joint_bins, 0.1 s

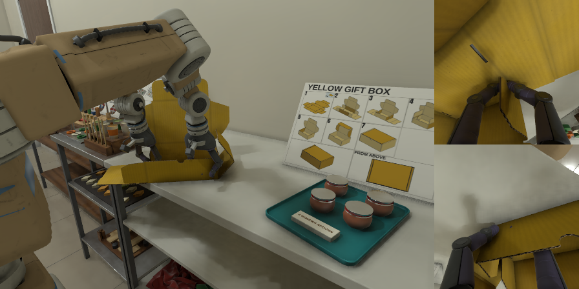R joints 107 -2 -127 64 -52 19 51, 533 -94 828, 21 8 -97, -35 94 0, 15, tips 0 -22 144, 0 10 144. L joints 101 1 -110 78 -73 -5 91, 483 106 817, 27 8 -96, -24 97 1, 0, tips 0 9 143, 0 -5 144. Torso joints 422. Base. Camera 4 -608 1178, 71 62 -33, 65 -76 -3

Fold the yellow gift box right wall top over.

129 131 131 135 126 123 135 1 128 126 129 128 131 130 128 128 128 129 128 128 129 0 128 130 130 128 125 131 128 128 128 128
